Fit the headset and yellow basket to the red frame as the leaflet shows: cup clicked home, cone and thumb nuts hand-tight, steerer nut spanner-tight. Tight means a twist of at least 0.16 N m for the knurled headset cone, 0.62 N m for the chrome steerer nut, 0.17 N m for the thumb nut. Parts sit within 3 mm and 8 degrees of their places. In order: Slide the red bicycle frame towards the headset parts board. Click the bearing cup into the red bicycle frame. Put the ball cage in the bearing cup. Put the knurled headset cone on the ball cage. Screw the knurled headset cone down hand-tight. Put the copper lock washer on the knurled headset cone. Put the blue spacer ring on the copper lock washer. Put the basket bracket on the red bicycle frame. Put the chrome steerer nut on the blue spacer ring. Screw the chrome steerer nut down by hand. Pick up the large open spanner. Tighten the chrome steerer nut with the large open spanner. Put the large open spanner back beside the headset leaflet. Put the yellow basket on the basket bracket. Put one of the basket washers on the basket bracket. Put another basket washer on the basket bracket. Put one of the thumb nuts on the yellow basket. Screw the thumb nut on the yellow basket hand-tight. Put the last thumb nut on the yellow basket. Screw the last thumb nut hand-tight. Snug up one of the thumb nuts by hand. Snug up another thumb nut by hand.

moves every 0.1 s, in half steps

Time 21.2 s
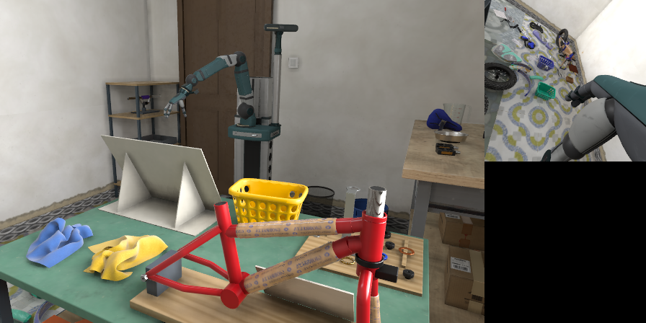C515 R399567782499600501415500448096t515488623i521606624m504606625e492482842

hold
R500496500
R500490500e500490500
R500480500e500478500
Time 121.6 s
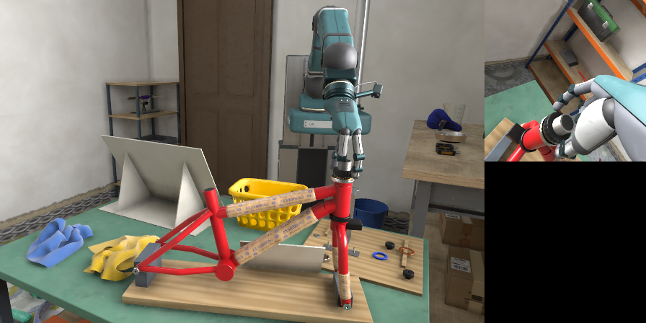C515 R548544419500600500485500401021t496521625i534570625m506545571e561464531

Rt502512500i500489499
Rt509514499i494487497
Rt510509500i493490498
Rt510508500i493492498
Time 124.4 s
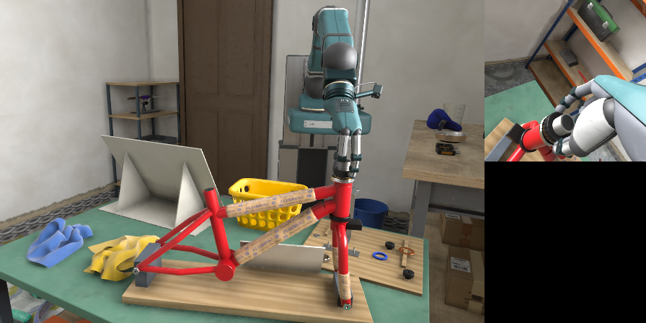C515 R548544419500600500485500401021t504521625i525570625m506545571e561464531

Rt515512497i491490497
Rt513513497i493489497
Rt510514497
Rt504500500i497502500
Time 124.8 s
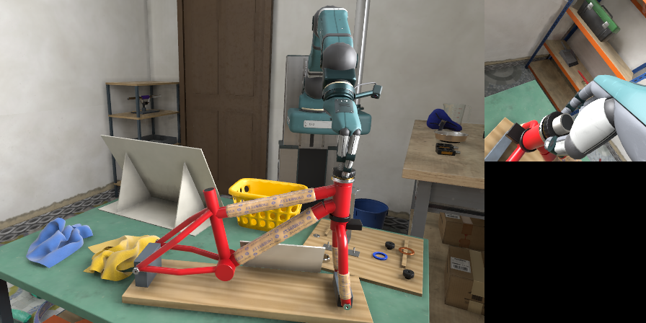C515 R548544419500600500485500401024t516519625i515571625m506545571e561464531

Rt502497499i499505500
Rt500496500
R500500500t493498500i506502500
Rt485502500i515498500
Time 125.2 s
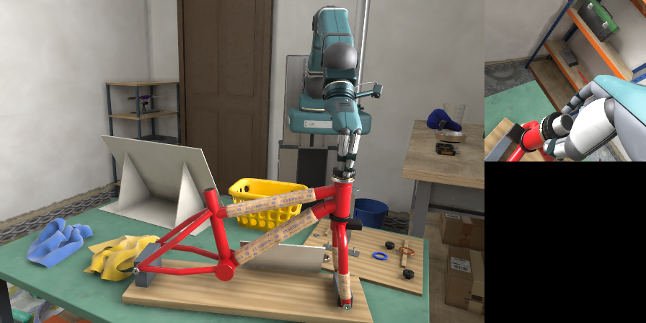C515 R548544419500600500485500401030t513515625i517576625m506545571e561463531

Rt480507500i520493500
Rt483510500i516491500
Rt493510500i507490499
Rt503512500i498489499
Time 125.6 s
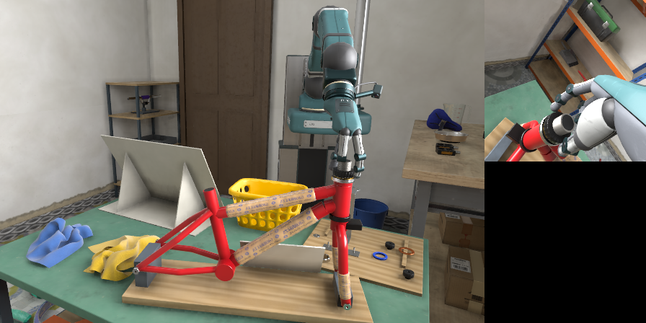C515 R548544419500600500485500401015t495525625i535566625m506545571e561464531

Rt509513499i493488497
Rt510509500i493491498
Rt510508500
Rt511507500i493493498
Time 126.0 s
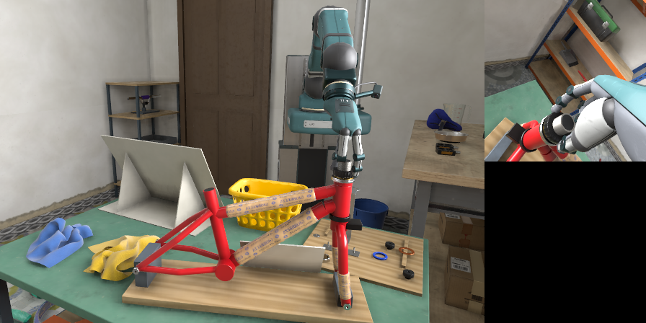C515 R548544419500600500485500401014t498526625i532564625m506545571e561464531

Rt512507499i492493497
Rt514507498i491493497
Rt515508498i490493497
Rt515510497i490492497
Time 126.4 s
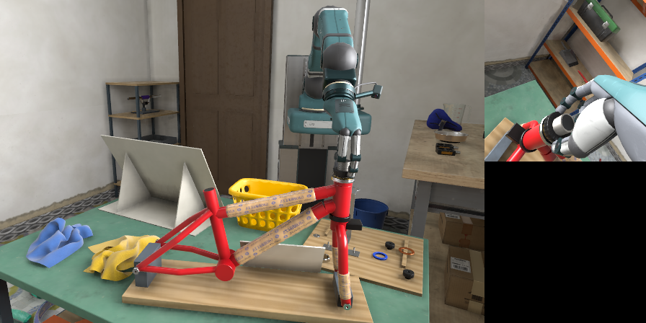C515 R548544419500600500485500401021t507521625i523569625m506545571e561464531

Rt513512497i491491497
Rt511513497
Rt505500500i496501500
Rt503497500i498504501
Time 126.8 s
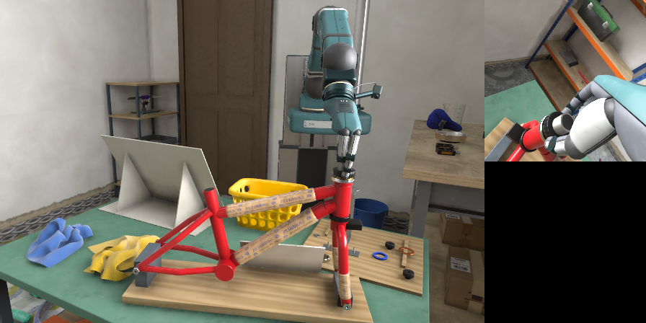C515 R548544419500600500485500401024t516519624i514572625m506545571e561464531

Rt502496500i499505501
Rt497497500i504504500
Rt488500500i512500500
Rt480505500i518495500
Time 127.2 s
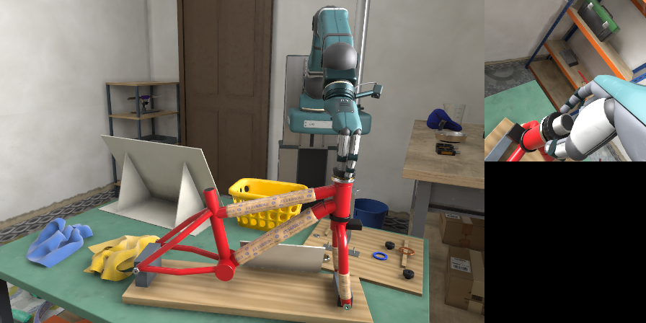C515 R548544419500600500485500401029t510516625i522576625m506545571e561464531

Rt480509500i518492500
Rt488510500i510491499
Rt499512500i501489499
Rt507513499i494487497
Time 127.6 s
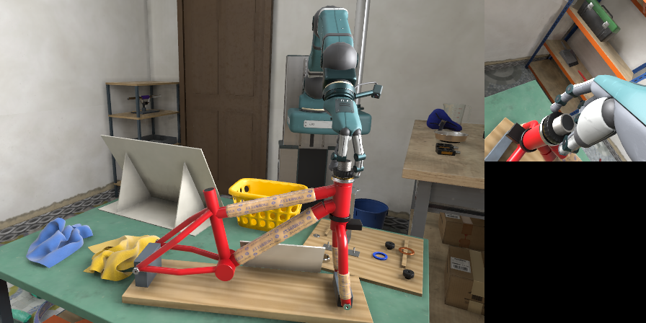C515 R548544419500600500485500401014t495526625i534565625m506545571e561464531

Rt509513499i493488497
Rt511508500i494491498
Rt511507500i493492498
Rt513507499i492493497
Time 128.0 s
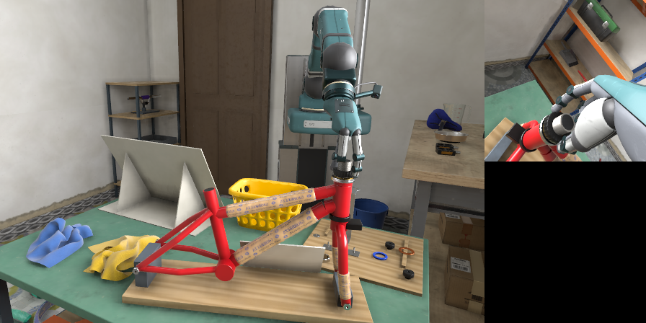C515 R548544419500600500485500401015t498525625i532566625m506545571e561464531

Rt514507499i491493497
Rt515509498i490492497
Rt515510498i490492497
Rt515512497i491490497
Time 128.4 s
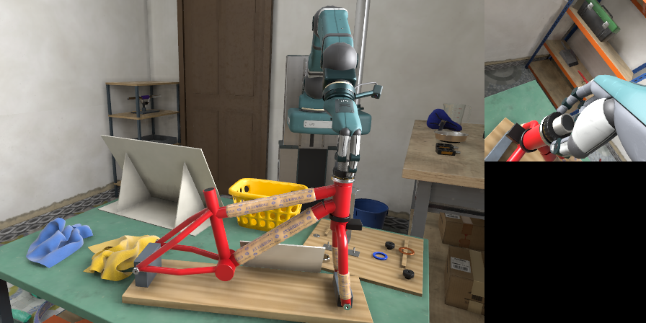C515 R548544419500600500485500401023t508520625i521571625m506545571e561464531

Rt513513497i493489497
Rt510514497
Rt504499500i497502500
Rt502496500i499505500
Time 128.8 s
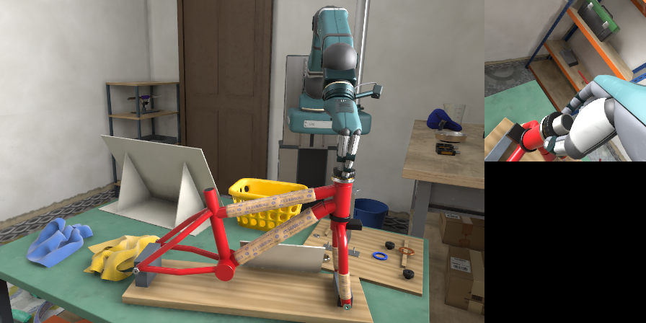C515 R548544419500600500485500401026t517518625i514573625m506545571e561464531

Rt499496500i501504500
Rt491498500i508502500
Rt483503500i516497500
Rt479508500i519493500
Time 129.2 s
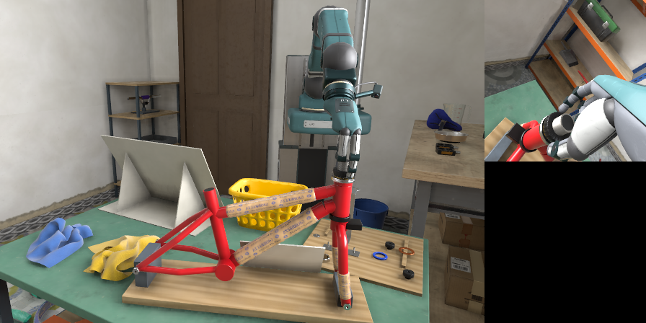C515 R548544419500600500485500401028t505517625i525575625m506545571e561464531

Rt485510500i514491500
Rt495511499i505490499
Rt505513499i497488498
Rt509513499i493487497
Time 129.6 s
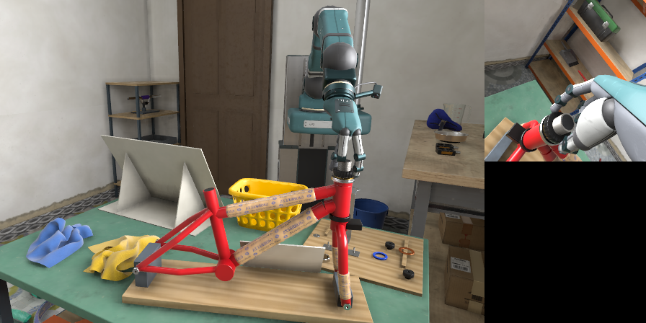C515 R548544419500600500485500401012t496527624i534564624m506545571e561464531

Rt511508500i494491498
Ri493492498
Rt512507500i492493498
Rt513508499i491493497
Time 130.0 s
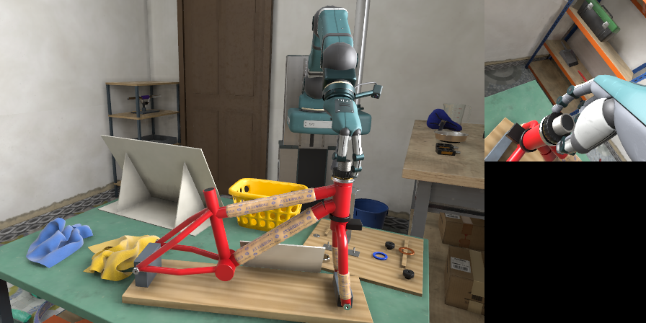C515 R548544419500600500485500401016t500524625i530566625m506545571e561464531

Rt514508498i490493497
Rt515509498i491492497
Rt514511497i491491497
Rt513512497i492490497
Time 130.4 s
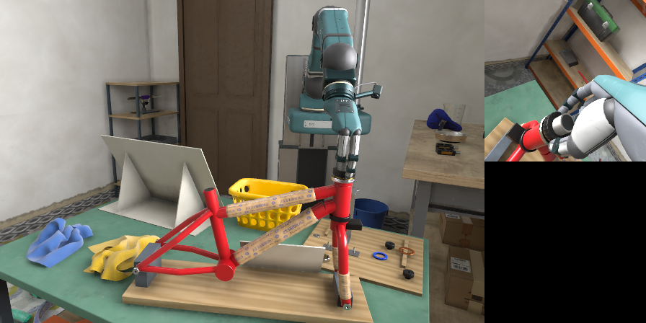C515 R548544419500600500485500401023t511520625i519571625m506545571e561464531

Rt511513497
Rt505500500i496502500
Rt503497500i499505501
Rt501496500
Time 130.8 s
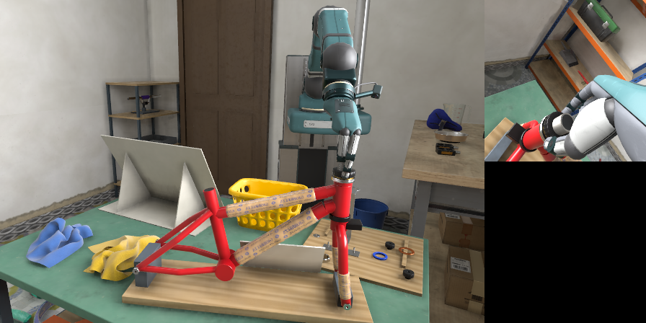C515 R548544419500600500485500401027t517518624i514574625m506545571e561464531

Rt495497500i505503500
Rt486500500i513499500
Rt480506500i519494500
Rt481509500i517492500
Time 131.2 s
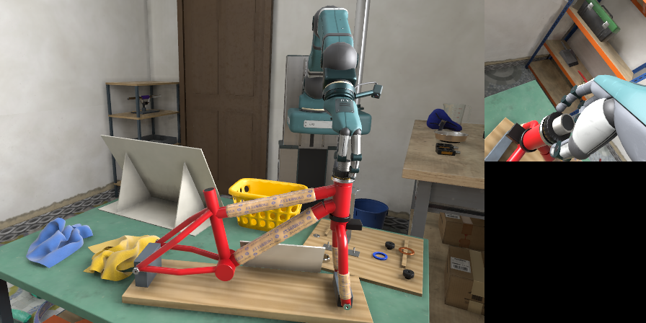C515 R548544419500600500485500401025t501518625i530573626m506545571e561464531

Rt491510500i509491499
Rt501512499i499489498
Rt508514499i494487497
Rt510509500i493490498
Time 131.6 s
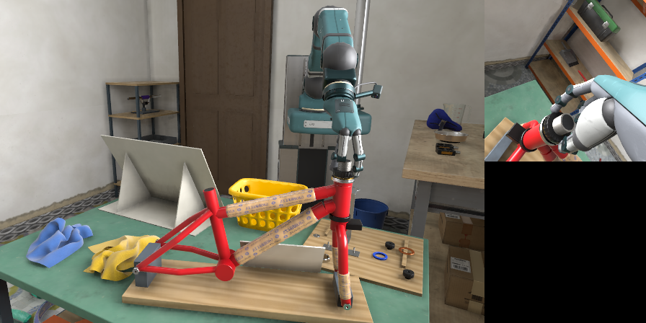C515 R548544419500600500485500401012t497527624i534564624m506545571e561464531

Rt510508500
Rt511507500i493493498
Rt512507499i492493497
Rt514507498i491493497
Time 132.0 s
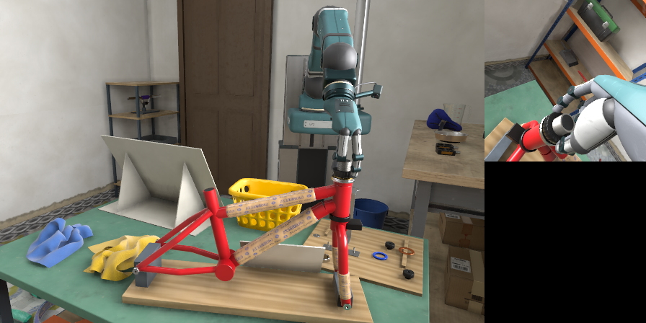C515 R548544419500600500485500401017t501524625i529567625m506545571e561464531

Rt514508498i490493497
Rt515510498i491492497
Rt514512498i492490498
Rt512513497i494489497
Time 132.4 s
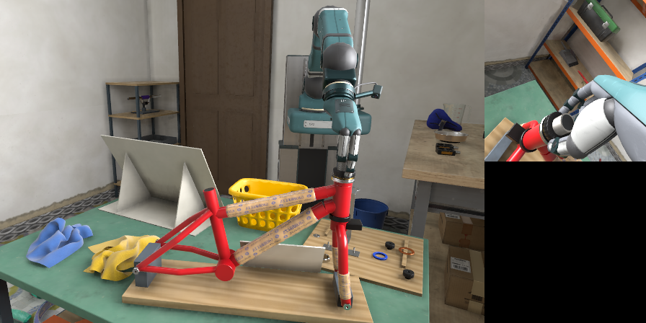C515 R548544419500600500485500401023t512520625i518571625m506545571e561464531

Rt507500499i495501500
R500500500t504498500i497503500
Rt502496500i499505500
Rt498497500i502504500
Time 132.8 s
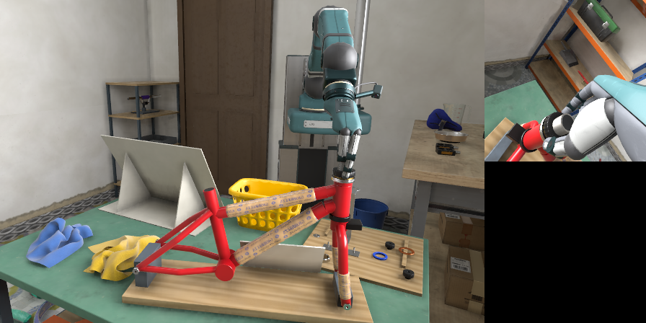C515 R548544419500600500485500401028t517517625i514575625m506545571e561464531

Rt490499500i510501500
Rt481504500i517496500
Rt479508500i519492500
Rt486510500i512491500
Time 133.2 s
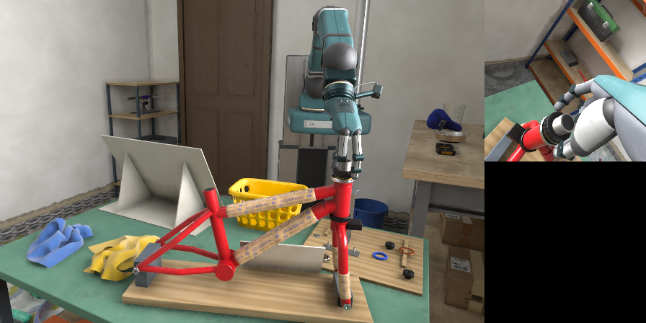C515 R548544419500600500485500401023t497520625i533571625m506545571e561464531

Rt498512500i503490499
Rt506514500i495488498
Rt509513499i493487497
Rt511509500i494490498
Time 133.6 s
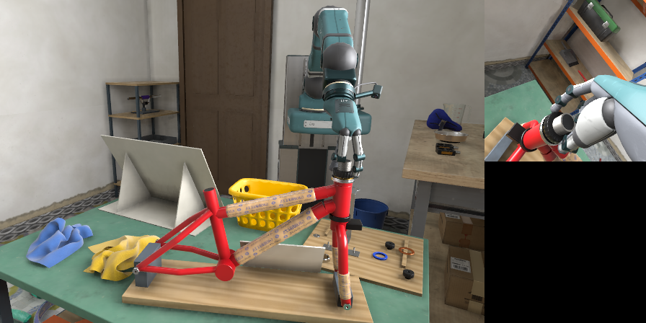C515 R548544419500600500485500401013t496527625i534565625m506545571e561464531

Rt511508499i493491497
Rt513507499i492492497
Rt513508499i490493497
Rt515509498i490493497
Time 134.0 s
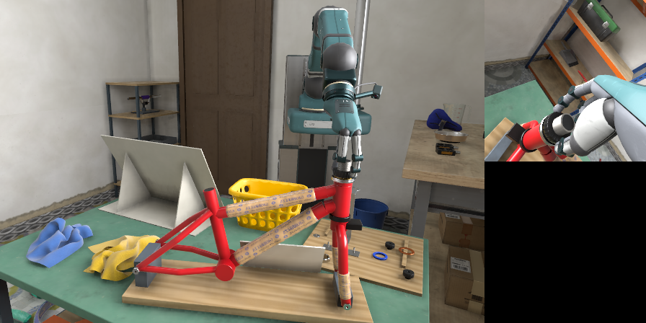C515 R548544419500600500485500401019t502522625i528568625m506545571e561464531

Rt515510498i490492497
Rt514511497i491490497
Rt513513497i493489497
hold
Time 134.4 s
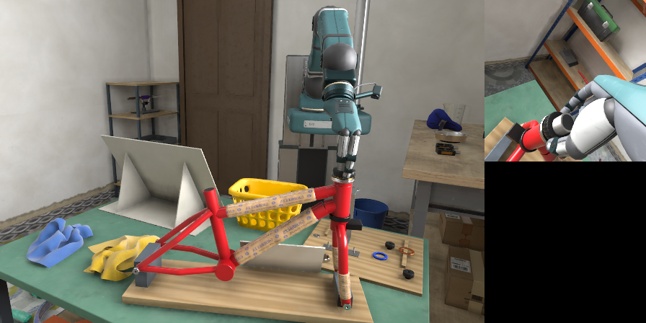C515 R548544419500600500485500401024t514519624i516571625m506545571e561464531

Rt505500500i497502500
Rt503496499i499505500
Rt500496500
Rt493498500i506503500
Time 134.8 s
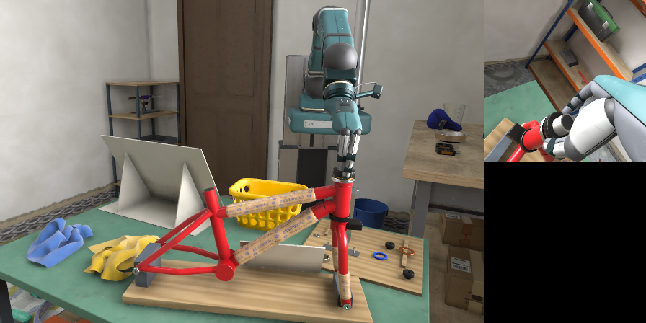C515 R548544419500600500485500401029t517516624i514576625m506545571e561464531

Rt484502500i514498500
Rt480507500i520493500
Rt484510500i516491500
Rt493511500i507490500
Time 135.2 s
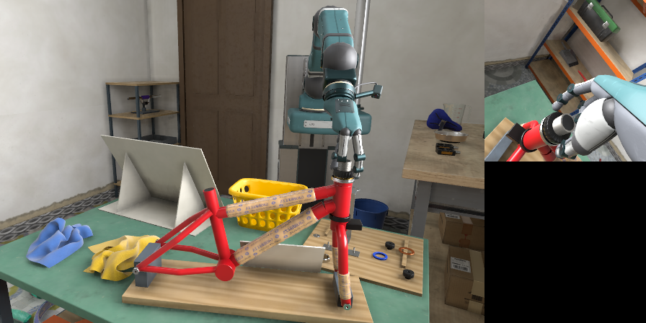C515 R548544419500600500485500401020t496522625i535569625m506545571e561464531

Rt503512500i498489499
Rt508513499i493487497
Rt510509500i493491498
Rt510507500
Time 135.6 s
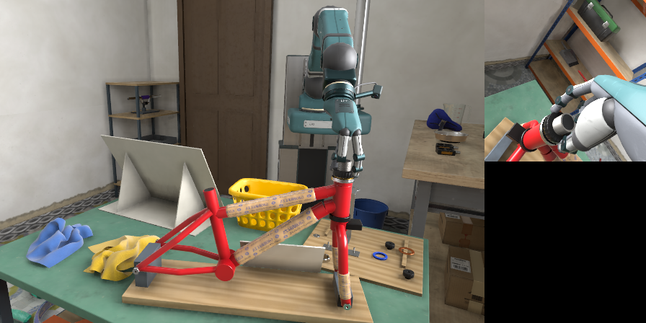C515 R548544419500600500485500401013t497527624i533564625m506545571e561464531

Rt511507500i493493498
Rt512507499i492493497
Rt514508498i491493497
Rt515509498i490493497
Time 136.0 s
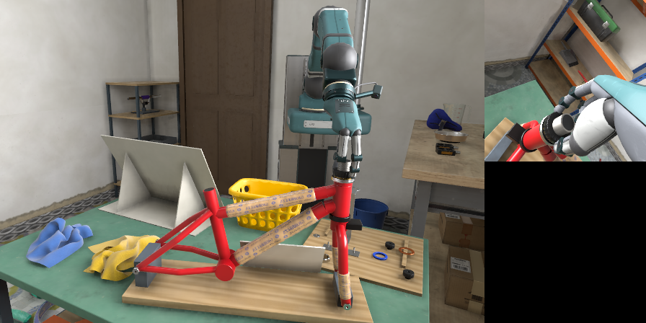C515 R548544419500600500485500401019t504522625i526568625m506545571e561464531

Rt515510497i491492497
Rt513512497i491490497
Rt511513497
Rt506500500i496501500
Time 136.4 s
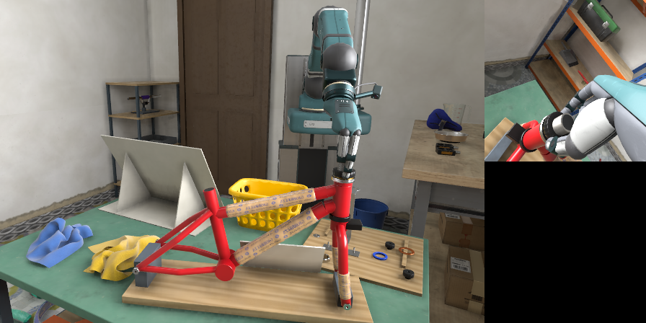C515 R548544419500600500485500401023t515519624i515571625m506545571e561464531

Rt503497500i498504500
Rt502496500i499505500
Rt496497500i503504500
Rt488500500i512500500
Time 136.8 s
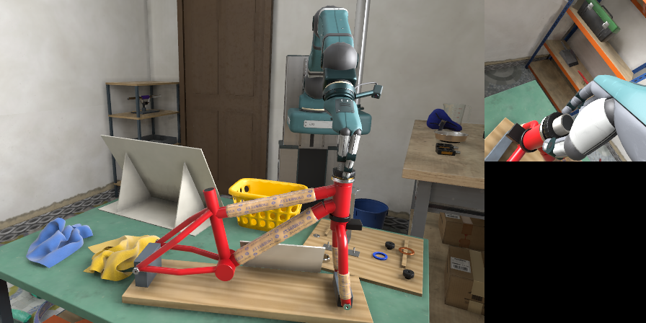C515 R548544419500600500485500401029t515516625i516576625m506545571e561464531

Rt480505500i518495500
Rt480509500i518492500
Rt489510500i511491500
Rt499512500i501489499
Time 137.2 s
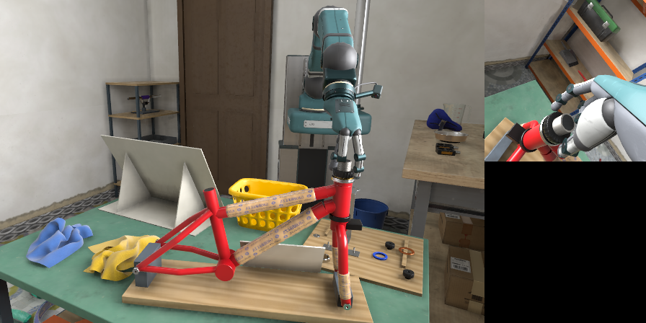C515 R548544419500600500485500401017t495524625i536568625m506545571e561464531

Rt507513500i494487498
Rt509513499i493488497
Rt511508500i494491498
Rt511508499i493492497
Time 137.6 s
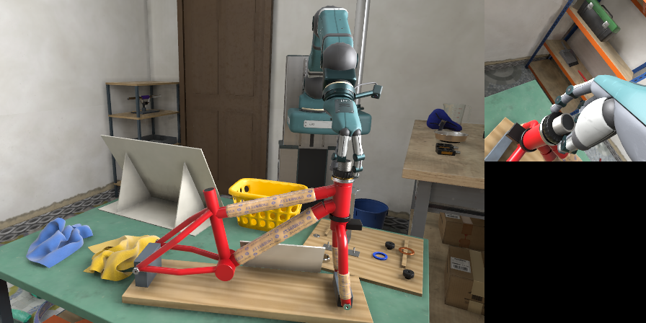C515 R548544419500600500485500401014t498526625i533565625m506545571e561464531

R500500500t512507499i491492497
Rt513508499i490493497
Rt515509498i490492497
Rt515510498i490491497
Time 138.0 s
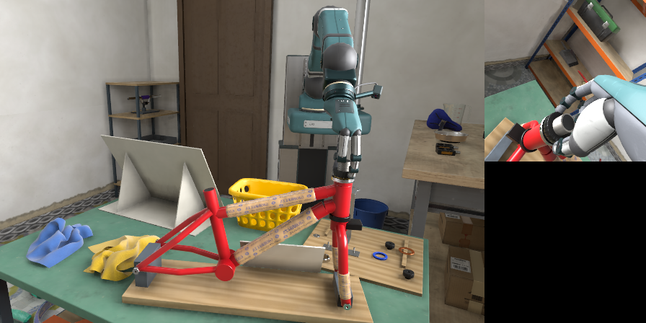C515 R548544419500600500485500401022t505521625i524570625m506545571e561464531

Rt515512497i491490497
Rt513513497i493489497
Rt510514497
Rt504499500i498502500
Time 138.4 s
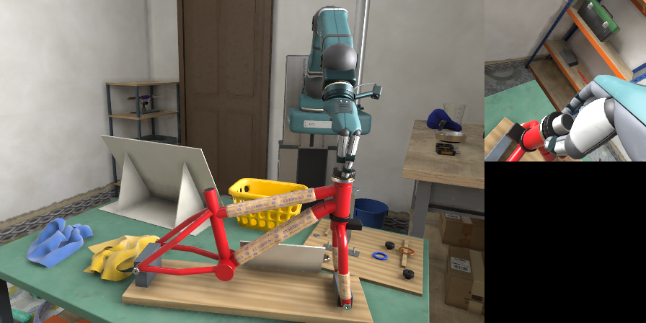C515 R548544419500600500485500401024t517519625i514572625m506545571e561464531

Rt502496500i499505500
Rt499496500i501504500
Rt491499500i508502500
Rt482503500i516497500
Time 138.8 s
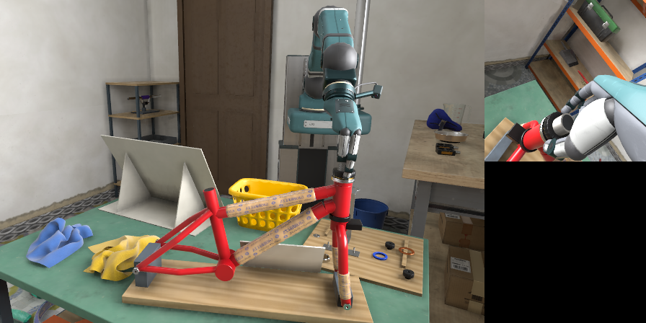C515 R548544419500600500485500401029t513516625i519576625m506545571e561464531

Rt479508500i520493500
Rt485510500i514491500
Rt496511499i505490499
Rt505513499i496488498
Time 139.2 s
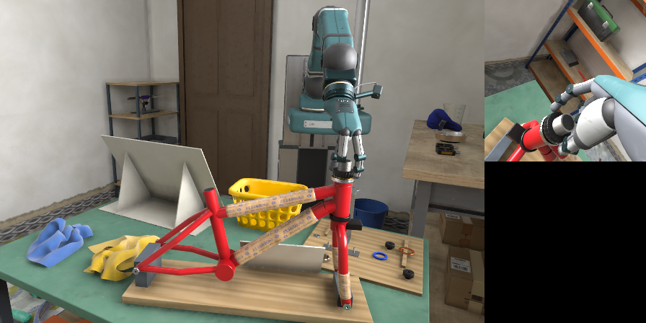C515 R548544419500600500485500401014t496526624i535565625m506545571e561464531

Rt509513499i493487497
Rt510508500i494491498
Rt510507500i493492498
Rt511507500i492493498
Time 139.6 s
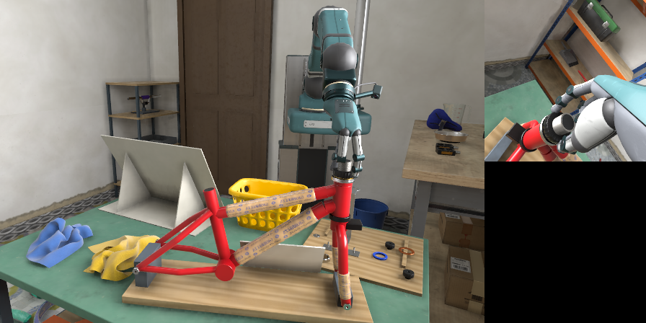C515 R548544419500600500485500401014t499526624i532565625m506545571e561464531

Rt512507499i491493497
Rt514508498i491493497
Rt515509498i491493497
Rt515510497i491491497
